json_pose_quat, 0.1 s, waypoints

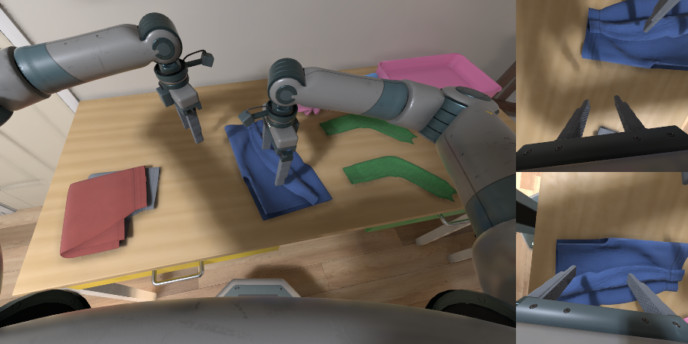R 504 -42 824, -3 5 -100, 97 26 -2, 122. L 581 189 872, 1 0 -100, -81 -59 0, 59. Base. Head 0 57. Camera 126 1 1360, 54 0 -84, 0 -100 0
{"right": {"position": [0.504, -0.042, 0.824], "rotation": [0.027, -0.609, -0.793, -0.009], "gripper": 0.122}, "left": {"position": [0.581, 0.189, 0.872], "rotation": [0.000, 0.892, -0.451, 0.003], "gripper": 0.059}, "base": [0.000, 0.000, 0.000], "head": [0.001, 0.994]}

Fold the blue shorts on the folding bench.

{"right": {"position": [0.514, -0.013, 0.812], "rotation": [0.005, -0.515, -0.857, -0.002], "gripper": 0.128}, "left": {"position": [0.557, 0.215, 0.870], "rotation": [0.002, 0.837, -0.547, -0.001]}, "base": [0.000, 0.001, 0.000], "head": [0.015, 0.991]}
